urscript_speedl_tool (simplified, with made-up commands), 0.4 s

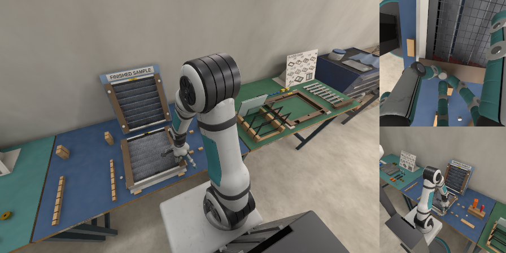R -54 774 409, 1 100 0, 37 0 93, 19, tips 0 -18 146, 108 -35 134, 10 14 146, -10 14 146, -107 -35 134. Base. Camera 845, 0 76 64, 100 0 0

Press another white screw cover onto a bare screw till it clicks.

speedl(in_tool([0.001, 0.001, -0.004, 0.00, 0.00, 0.00]), a=5)
rq_move(223)
set_thumb([0.000, 0.000, 0.000])
set_index([0.004, -0.002, -0.006])
set_middle([0.000, 0.000, 0.000])
set_ring([0.000, 0.000, 0.000])
set_little([-0.006, -0.002, -0.006])
set_base([0.000, 0.000, 0.000])
